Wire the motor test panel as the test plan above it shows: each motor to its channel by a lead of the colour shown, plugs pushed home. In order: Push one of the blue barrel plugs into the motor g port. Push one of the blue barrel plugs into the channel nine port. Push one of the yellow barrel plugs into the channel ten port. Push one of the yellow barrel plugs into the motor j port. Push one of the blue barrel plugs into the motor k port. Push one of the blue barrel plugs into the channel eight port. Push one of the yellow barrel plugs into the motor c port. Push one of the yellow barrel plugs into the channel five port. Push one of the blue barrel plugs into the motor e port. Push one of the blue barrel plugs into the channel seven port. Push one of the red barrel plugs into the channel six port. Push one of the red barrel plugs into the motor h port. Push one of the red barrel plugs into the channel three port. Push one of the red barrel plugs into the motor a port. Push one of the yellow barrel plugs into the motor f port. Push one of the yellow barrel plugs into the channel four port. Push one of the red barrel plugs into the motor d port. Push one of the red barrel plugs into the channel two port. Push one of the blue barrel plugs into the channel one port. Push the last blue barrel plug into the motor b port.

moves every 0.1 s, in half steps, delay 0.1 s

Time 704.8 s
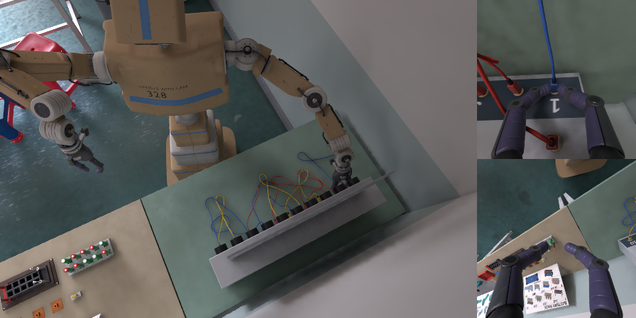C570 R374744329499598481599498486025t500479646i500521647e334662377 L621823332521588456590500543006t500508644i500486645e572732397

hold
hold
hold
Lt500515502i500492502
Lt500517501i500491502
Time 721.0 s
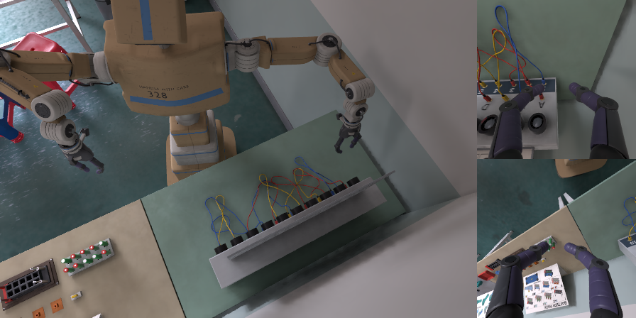C570 R374744329499598481599499486025t500479646i500521647e333662377 L618785368516594469590500544046t500532646i500469646e583714437

Lt500531501i500471501
Lt500518500i500478499
Lt500507500
Lt500505498
Lt500503499
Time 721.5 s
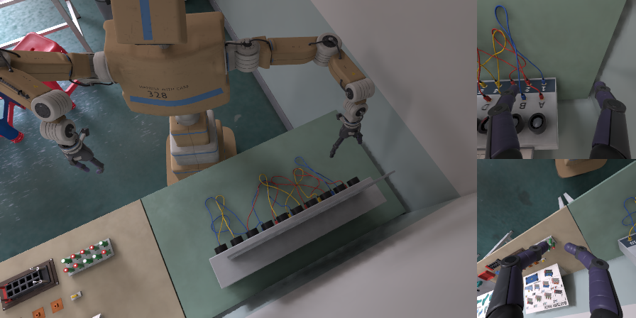C570 R374744329499598481599499486025t500479646i500521647e333662377 L618785368516594469590500544126t500572647i500428647e582714437

hold
hold
hold
hold
hold
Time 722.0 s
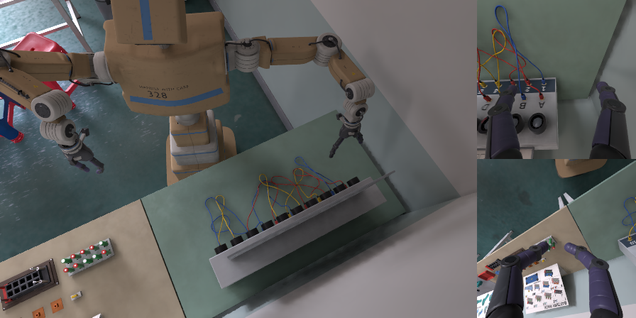C570 R374744329499598481599499486025t500479646i500521647e333662377 L618785368516594469590500544126t500575646i500426646e582714437

hold
hold
hold
hold
